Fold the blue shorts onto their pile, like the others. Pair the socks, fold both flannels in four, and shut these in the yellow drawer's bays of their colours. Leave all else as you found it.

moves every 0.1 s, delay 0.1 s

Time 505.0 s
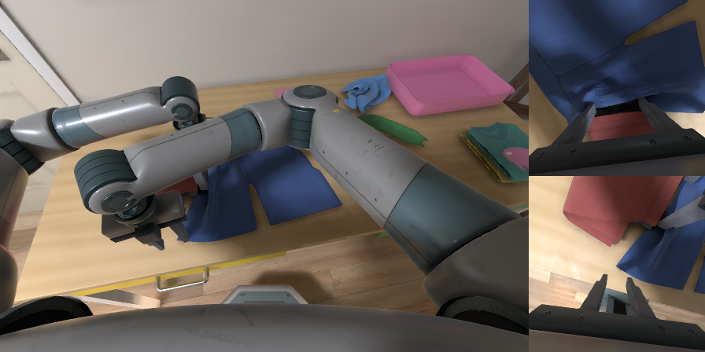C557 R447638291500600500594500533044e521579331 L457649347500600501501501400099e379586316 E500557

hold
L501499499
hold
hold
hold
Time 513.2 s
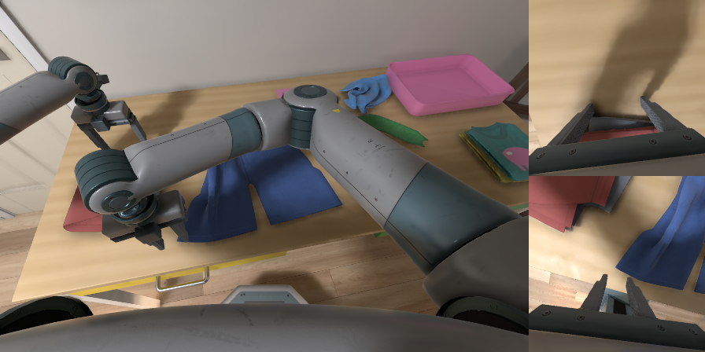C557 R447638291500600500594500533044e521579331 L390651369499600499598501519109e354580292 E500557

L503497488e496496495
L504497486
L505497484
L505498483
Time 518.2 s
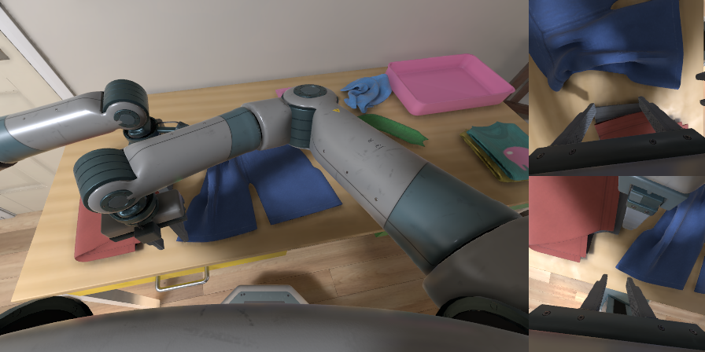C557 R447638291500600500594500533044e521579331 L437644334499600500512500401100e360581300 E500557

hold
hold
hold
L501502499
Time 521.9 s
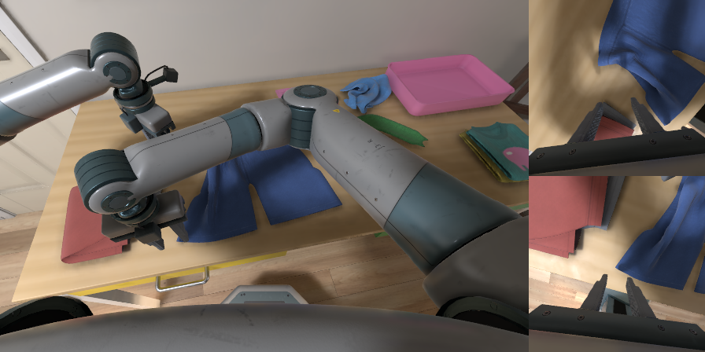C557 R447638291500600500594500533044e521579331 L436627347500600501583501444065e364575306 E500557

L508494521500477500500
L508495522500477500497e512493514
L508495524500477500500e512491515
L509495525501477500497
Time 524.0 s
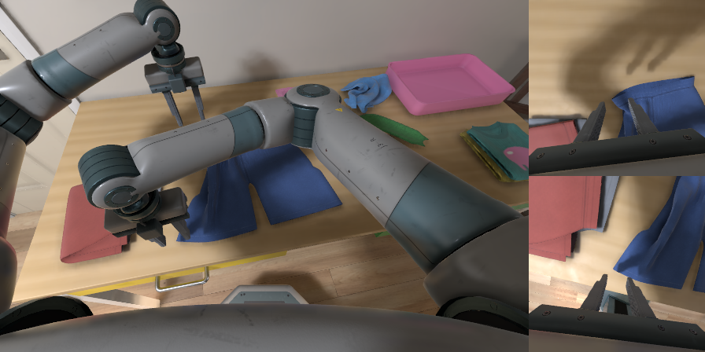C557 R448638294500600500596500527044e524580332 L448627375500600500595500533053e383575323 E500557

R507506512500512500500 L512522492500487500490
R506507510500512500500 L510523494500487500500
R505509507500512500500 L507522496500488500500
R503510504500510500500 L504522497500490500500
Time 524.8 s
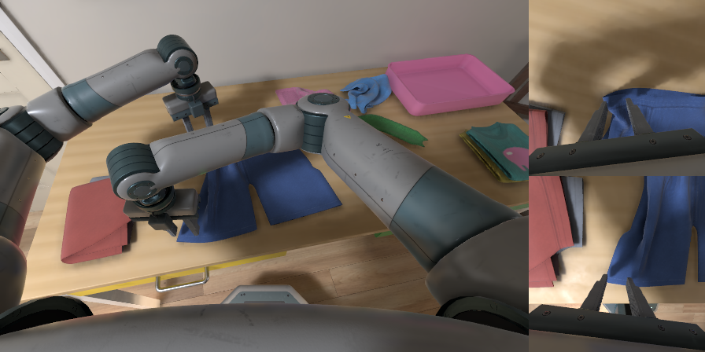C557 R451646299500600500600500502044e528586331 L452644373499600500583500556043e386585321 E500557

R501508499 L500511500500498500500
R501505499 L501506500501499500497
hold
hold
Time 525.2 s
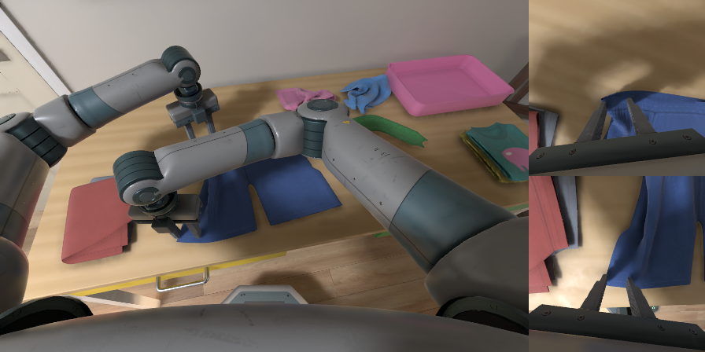C557 R451649299500600500600500500044e528587331 L452648373499600500582500557044e386587320 E500557

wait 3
L500500499
R501500499 L500501499
R501502499 L501502499
R501503499 L501502499
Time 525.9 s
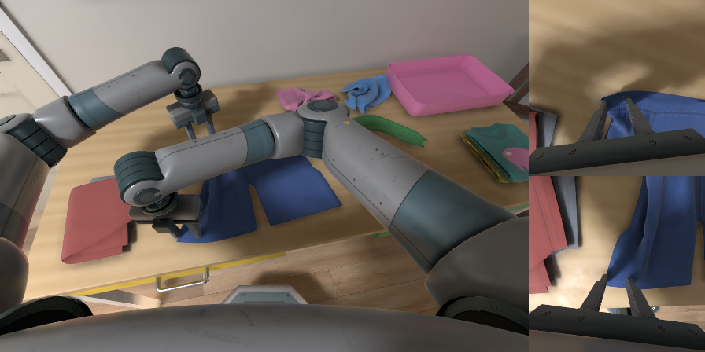C557 R451649299500600500600500501044e529588331 L452649373500600501582500557044e386588320 E500557

R501503499 L501503499
R500502499 L501503499
R500502499 L501503499
R500502499 L501503499
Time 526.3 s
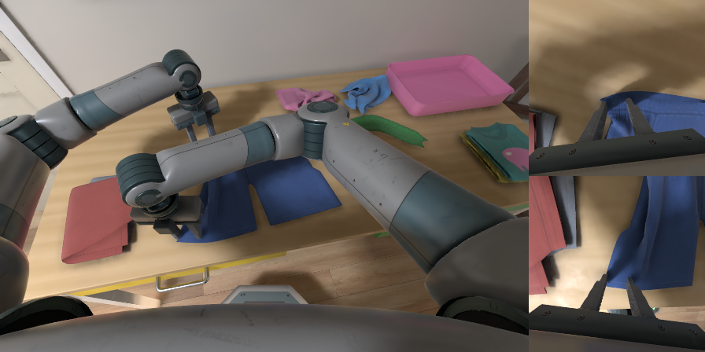C557 R451651299500600500600500500044e529588331 L452650373499600501582500557044e386588320 E500557

R501502499 L500503499
R501502499 L500503499
R501503499 L501502499
L501502499
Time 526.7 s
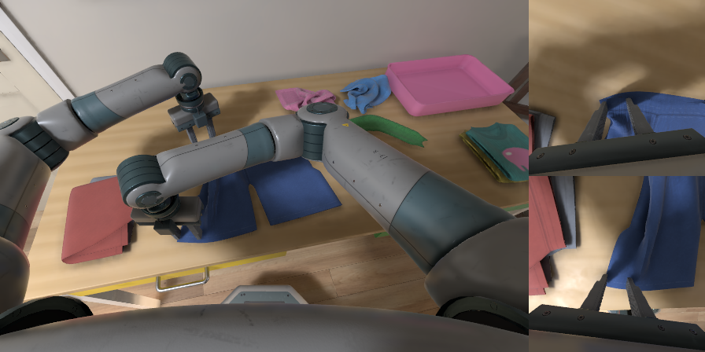C557 R451652299500600500600500501044e529589331 L452651373499600501582500557044e386589320 E500557

L501502499
hold
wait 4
R501501499500500501490 L501502499499500500490
R501501499500500501490 L501502499499500500490
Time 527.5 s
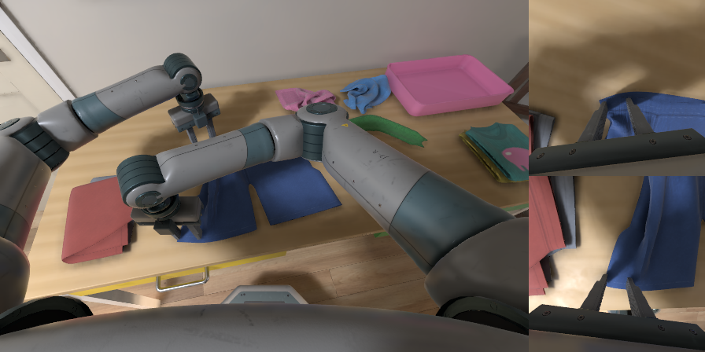C557 R451652299501600500600499501042e528589331 L452651373499600501582500557044e386589320 E500557

R501502500500501501503
L500502499500500500503
R501502500500500500490 L500501499500500500495
R501502499500500500490 L500501499500500500490
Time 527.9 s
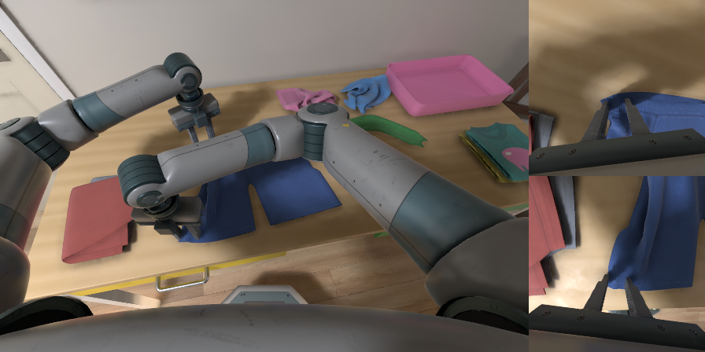C557 R451652299500600500600500500035e529589331 L452651373500600500582500557038e386589320 E500557

R500501499500500500504 L501502499
L501502499500500500503
R501502499500500500490 L501502499500500500495
R501502499500500501490
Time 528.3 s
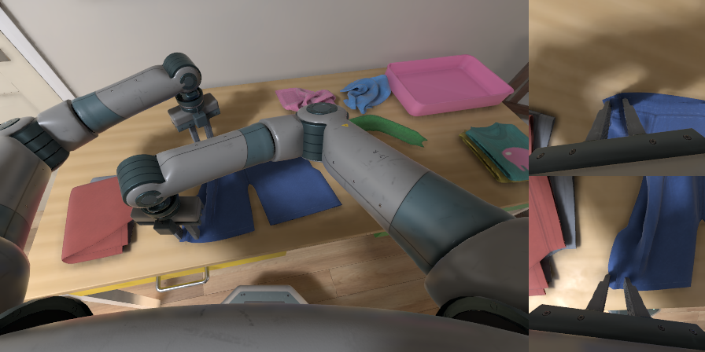C557 R451652299501600500600499500032e528589331 L452651373500600500582500557028e386589320 E500557

hold
R501502500500500500503
R501502500500500500495 L500501499500500501492
R501501500500500500490 L500502499
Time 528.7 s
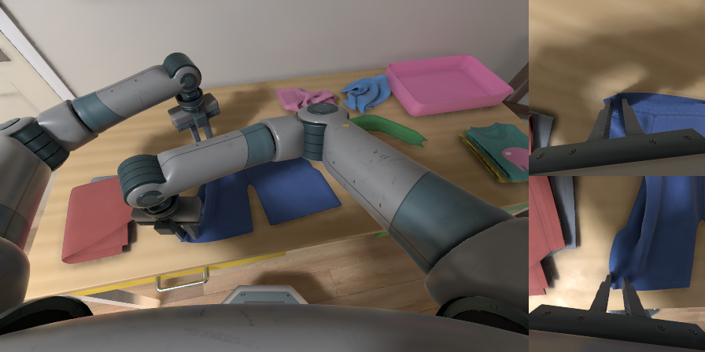C557 R450652299500600500600500500023e529589331 L452651373500600500582500557017e386589320 E500557

R501502499
R501502499500500500503 L500502499500500500500
R501502499500500500495 L500502499500500500494
R501502499500500500491
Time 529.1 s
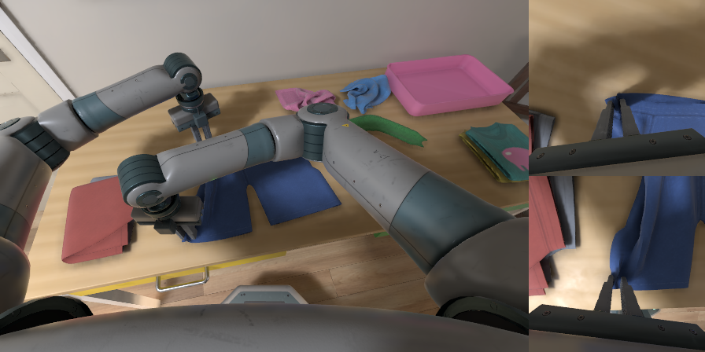C557 R451652299500600500600500500019e529589331 L452651373500600500582500558012e386589320 E500557

R501501499500500500496
hold
R501502500500500500494 L501501499500500500495
R501502499500500500494
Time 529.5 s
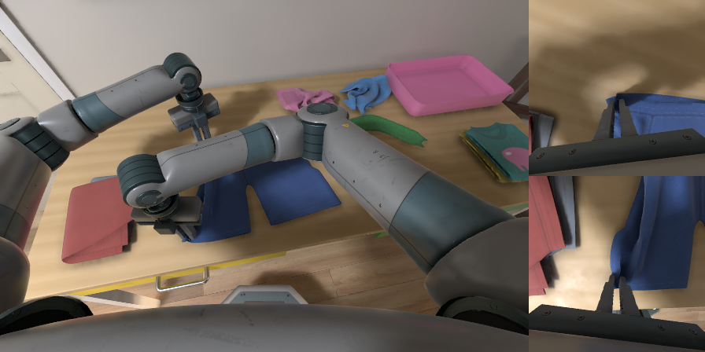C557 R451651299500600500600500500012e529589331 L452651373500600500582500558009e386589320 E500557

L501502499
R501502499500500500503
R501502499500500500495
hold
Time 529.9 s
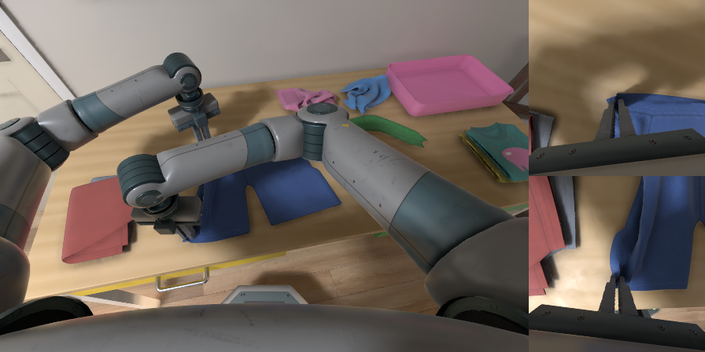C557 R451652299500600500600500500005e529589331 L452651373500600500582500558009e386589320 E500557

hold
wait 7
R501496499500498501500 L501498499500501500500
R501490498500496501500 L501493498500503500500
R502482497500494501500 L501488499499505500500
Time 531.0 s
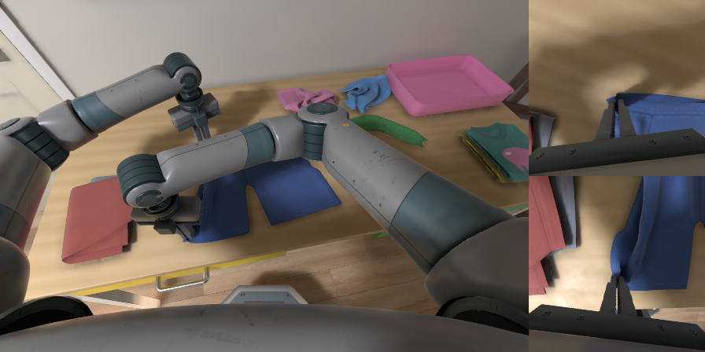C557 R451650299500600500600500502005e529588331 L452651373500600500583500556009e386589320 E500557

R503475495500492500500 L501483499499506500500
R506472494501491500500 L501481501500507500500
R509472493500490500500 L502482503500508500500
R514474494500490500500 L502483506500509500500
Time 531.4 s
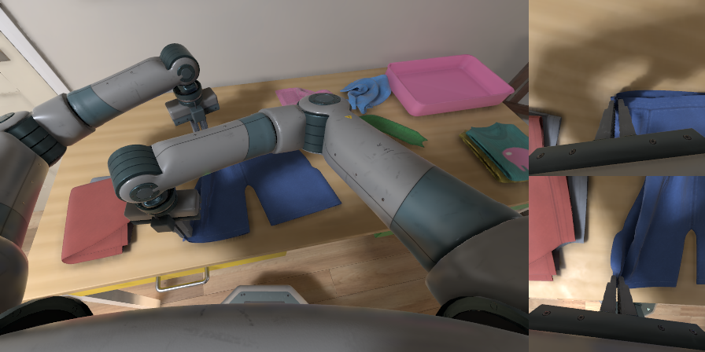C557 R452641297499600500599501512005e529583333 L452645373500600500587500549009e386586321 E500557

R518476494500490500500e509476510 L503484508500509501500
R520476496500491500500e512467512 L503486508500509501500
R521476496500491499500e513468512 L503486507500508501500
R519476498499493500500e516477509 L504487506500506501500
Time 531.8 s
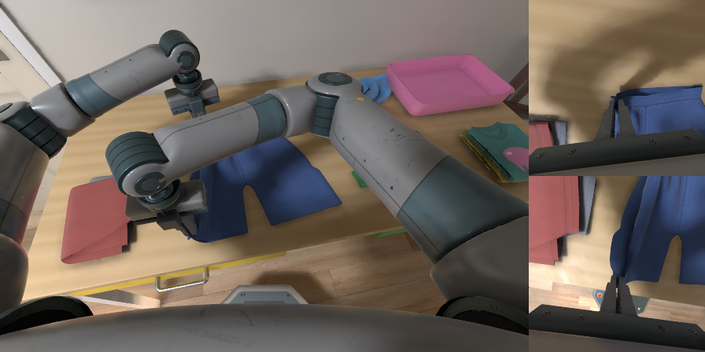C557 R459631296499600500597501525005e532573336 L453639377499600499592501539009e388582323 E500557

R518477500499495501500 L505488505499503502500
R517476503499497502500 L507488504499502503500
R518475504499498503500 L509490503499502503500
R519476505499498503500 L510490502499502503500e513491510
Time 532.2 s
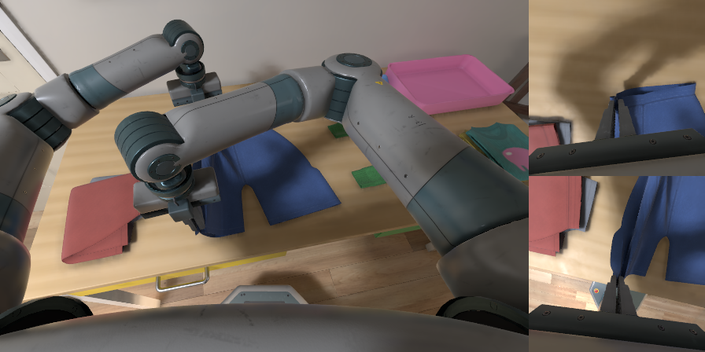C557 R464625297497600500596503529005e539568339 L455636378497600498593504536009e392580326 E500557

R520477506499498503500 L511490502500502503500e512487510
R521479507499497502500 L512490502500502503500e513485511
R522480507499497502500 L512492502499501503500e514486510
R522482507499498503500 L511493502499501503500e515489510
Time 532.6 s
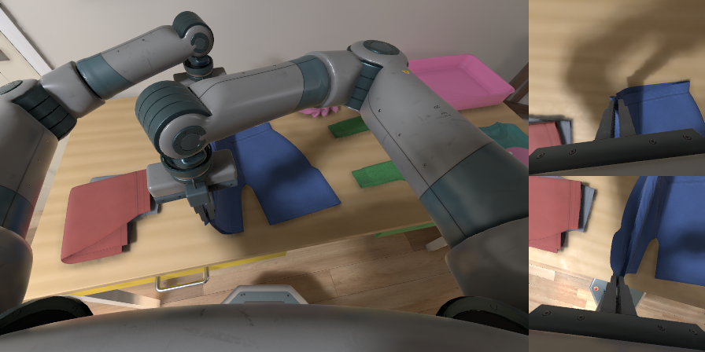C557 R471616299493600498595507532005e548564341 L458633379493600497594507534009e396574330 E500557

R522484507498499503500 L511493502499501503500e516492509
R523487507499499503500 L511494502499501503500e516492508
R523488508499499502500 L511493503499501503500e516489508
R524489508499499502500 L511494503e516487509
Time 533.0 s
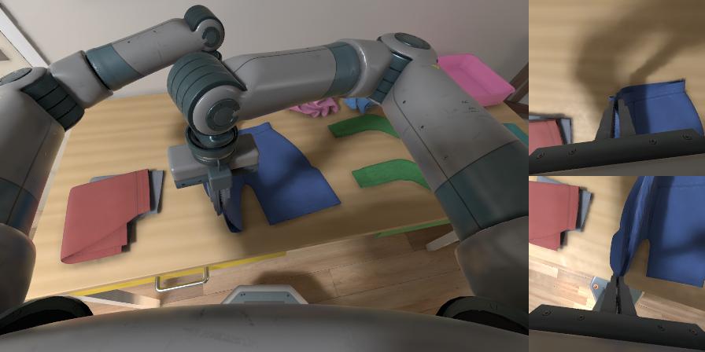C557 R480612303489599497594511533005e559562342 L462631380489599496594512532009e401571333 E500557

R525489508499500503500 L510496503500500503500e515488508
R526489509499500503500 L511496503499500503500e518491508
R527490509499500503500 L512496503499500503500e519493508
R525492508499500502500 L511497502499500503500e518493507
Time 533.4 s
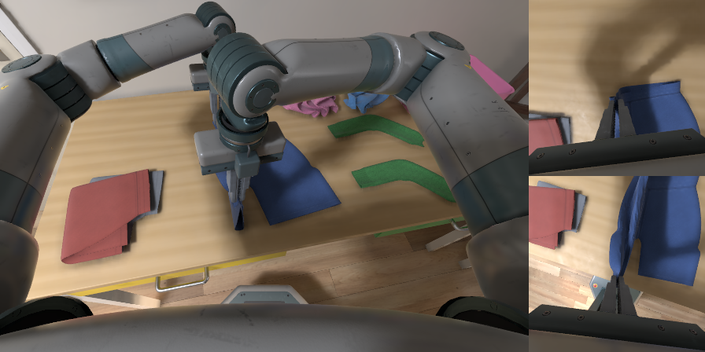C557 R488608306486599496593515533005e572562341 L466630382486599495593515532009e406567335 E500557

R523495506499500502500 L510497502e515492506
R518496504 L508497501500500502500e513490505
R513498503499500501500 L505498501e509491504
R508498501 Le506494503
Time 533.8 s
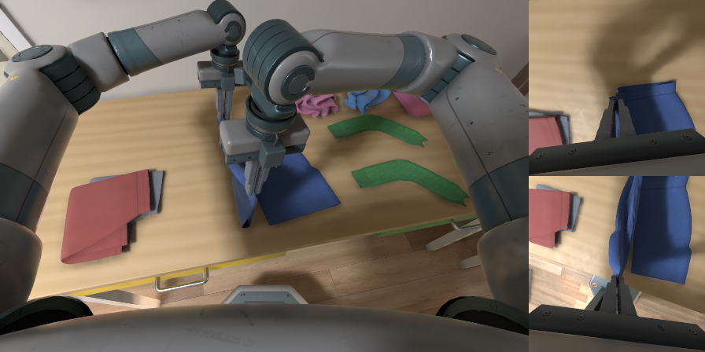C557 R495607308484599495593517532005e582562339 L469630382483598494593518532009e410564337 E500557

hold
L501499499
hold
hold
hold
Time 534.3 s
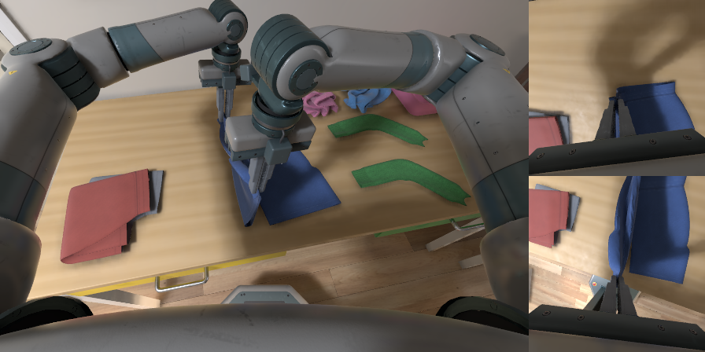C557 R495606308484599494593517532005e583562339 L469629383483598494593518532009e410563337 E500557

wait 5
R501500499500500501500
R505500501500500502500 L502499500500500501500
R511501502499500503500 L506500501
R518502505499500504500 L510501503499500502500
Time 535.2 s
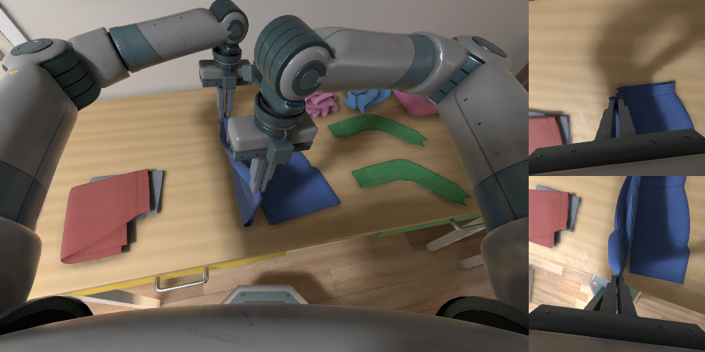C557 R497607309482598494593519532005e587563338 L470629383483598494593518532009e412563338 E500557

R523504507498500506500 L513501504499500503500
R526505509498500506500 L514502504499500503500
R526506508497500506500 L514502504500500503500
R525506507498500506500 L512503504500500503500
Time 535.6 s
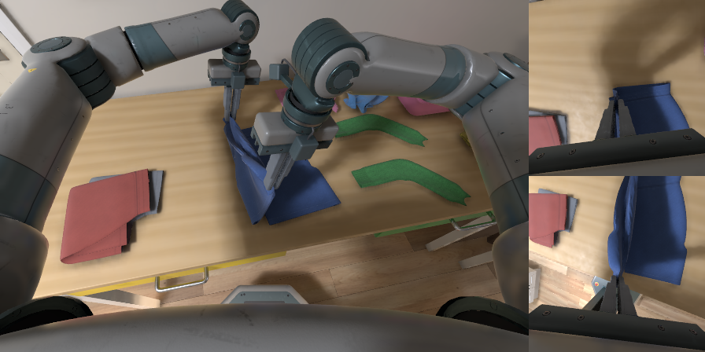C557 R505608312475596491591526532005e601568332 L474630385480598492592522532009e418563339 E500557

R523508506498500506500 L511504503500500503500
R522511506498500505500 L510505503
R521513507498500505500 L511505503500500502500
R520516506498500504500 L510506503500500502500
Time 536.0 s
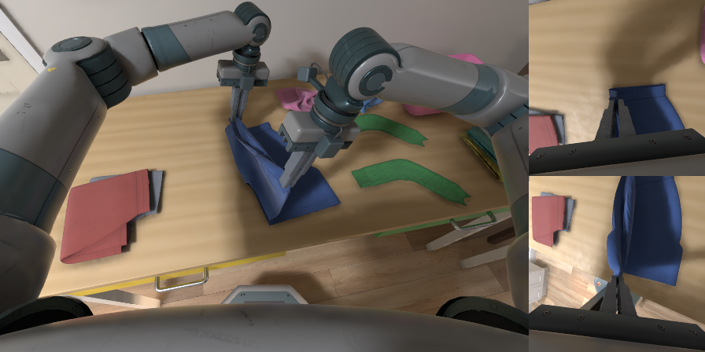C557 R513612315469594489589533531005e615574324 L478632386477597492591525532009e425564341 E500557

R519517506499500504500 L510506502500500502500
R519520505499500504500 L508507502500500502500
R518521505499500505500 L508507502500500502500
R518522505499500505500 L508507502499500502500
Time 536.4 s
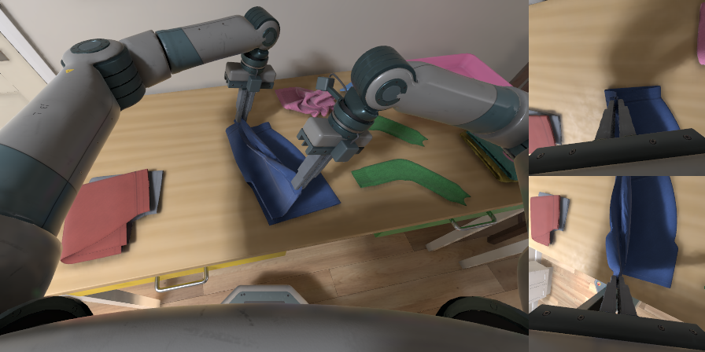C557 R520619317463592487587539530004e626579314 L481635387474596491591527532009e431565341 E500557

R517521505499500505500 L509507502499500502500
R517521505498501505500 L509508502500500502500
R516521505498500505500 L509508502500501502500
R515521504498500505500 L508508502500501502500
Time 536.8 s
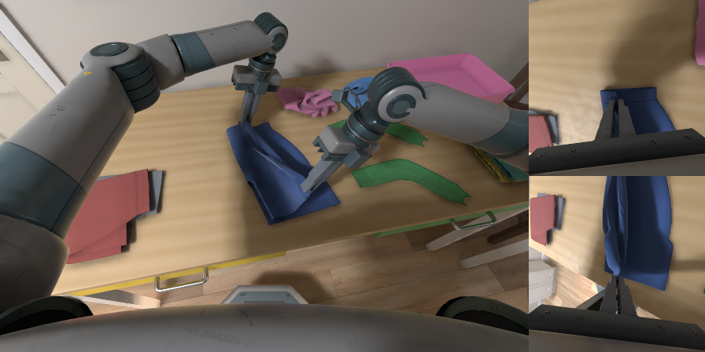C557 R527628319457589485584546529004e634584304 L485638388471595490590530531009e437566341 E500557

R515521504499500504500 L507508502500500502500
R515521504499500504500 L507509502500500502500
R514521504499500505500 L507509502500500502500
R513522503498500505500 L507510502499500502500
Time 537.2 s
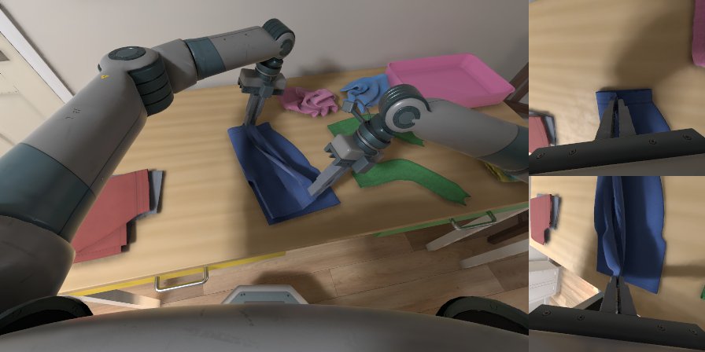C557 R532635321452586483581550529004e640587296 L488642389469594489589533531009e444568341 E500557

R513523503498500505500 L507510502499500502500
R511522503498501504500 L507510501500500502500
R510520503499501504500 L506508501500500502500
R507515502 L504506501
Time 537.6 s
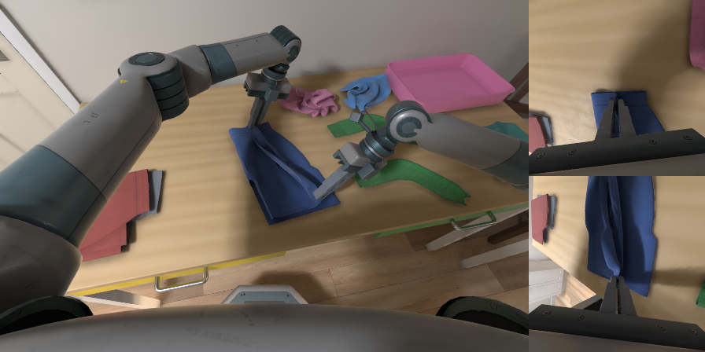C557 R536643322447583481579556527004e643590289 L490645390467593488588535531009e451570340 E500557

R505511501500500502500 L503504500
hold
R501502499
L499499499
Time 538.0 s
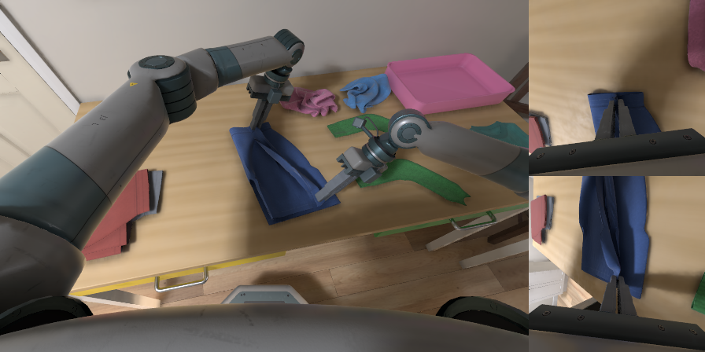C557 R538646323446582482577557527004e644590287 L491647391466593488588536531009e453571340 E500557

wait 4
R498499499 L498499499
L497499499
R498499499
hold
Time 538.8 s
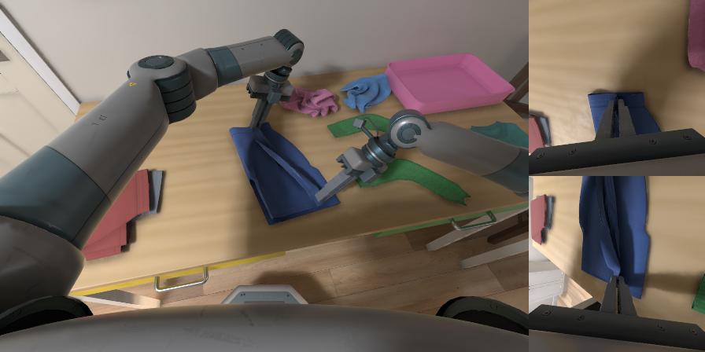C557 R537646323446582482578557527004e644591287 L491647391466593488588536531009e453571340 E500557

hold
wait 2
R499499499499500500514 L499499499500500500505
R501498500500500500506 L502498499500500500503
R503496501500500500512 L505497500500500500519
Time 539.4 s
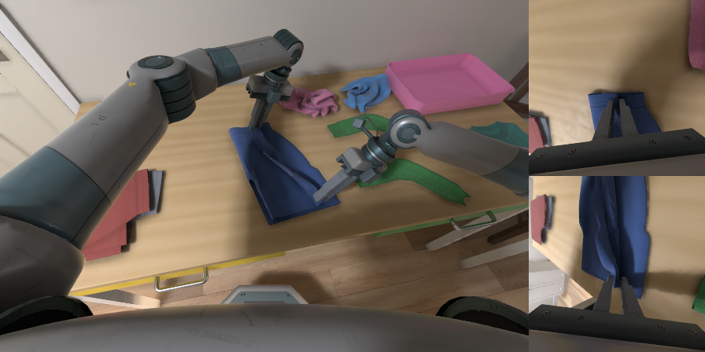C557 R538646323446582481577557527016e644591288 L491647391466593488588536531014e453571340 E500557

R507494502 L508495500500501499500
R509493502500499500503 L510494501501501498521
R510494503 L511494502501500497500
R511494504500500499500 L511495503502500496500
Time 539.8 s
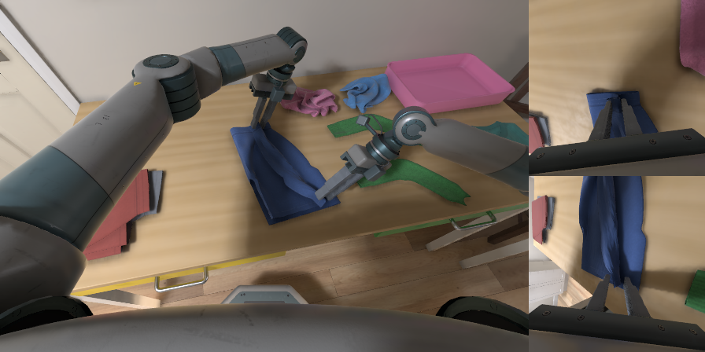C557 R541644324446582481577557527033e645589286 L495645392468594489589534531035e456570339 E500557

R511495504500500498500 L512495503502500495500e505495500
R512496504501500497503 L512495504502500494500e503495500
R512497503 L512495504502500494500e502496499
R512497503501500498500 L511495503502500493500
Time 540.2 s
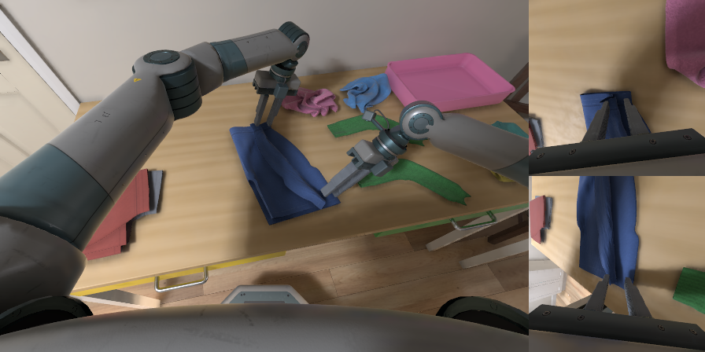C557 R545643326448583481579555528036e647587286 L499644393474596491591528531035e456568340 E500557

R511496503501500497500 L510495502502500494505
R510494503501500497500 L508494501502500494503
R509493503501500496500 L508493500502500495500
R509492503501500496506 L507491499502500495500
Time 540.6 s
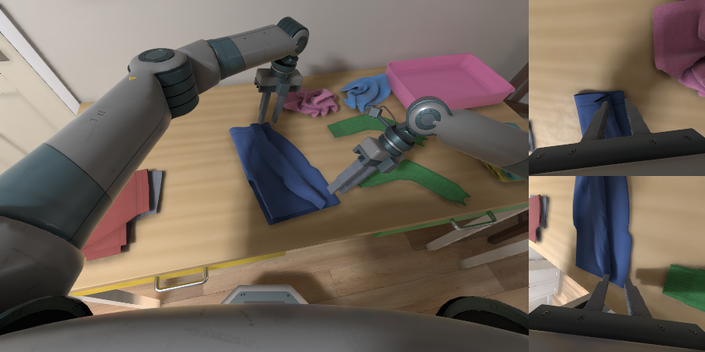C557 R549642327451585482580552528036e648585285 L503642394481598493593521532038e454568340 E500557

R508491503502500496500 L506490498502500495500
R508490503502500496500 L505488497502500496500
R507489503502500495500 L504488498502500496500
R506488503501500495500 L505487498501500496505
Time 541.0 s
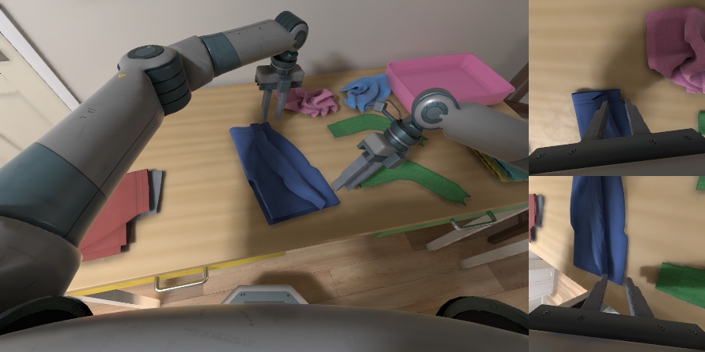C557 R552638329456588484583547529042e649582286 L505638394486599496594515532039e450566341 E500557

R505488502501500496500 L504488498501500496500
R504489502501500497500 L503488498501500496497
R503490501501500497503 L501490497501500497500
R502492501 L500491497
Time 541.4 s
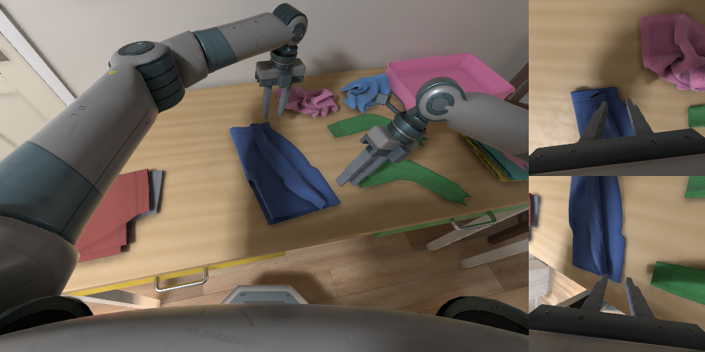C557 R554635329459590485585544529045e648580287 L506635394490599497594511532040e447565341 E500557

R500495500500500499495 L500494498500500499500
L499497499500500499500
hold
hold
